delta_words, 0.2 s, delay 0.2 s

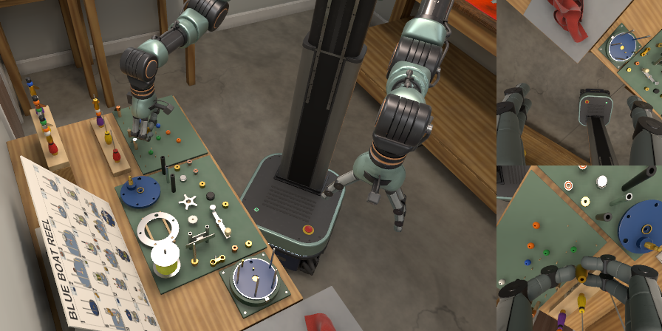R -215 904 899, 0 100 0, -29 0 -96, 5, tips 0 -12 129, 12 10 130, -12 10 131. L 278 696 518, 0 100 0, -92 0 39, 126, tips 0 75 145, 12 -74 147, -12 -74 147. Base. Camera 1007, 6 75 66, 100 -7 0

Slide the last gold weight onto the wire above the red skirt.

R left 75 up 45 near 22 close 5t500502499i500498499m500497499 L right 0 tipaway 0
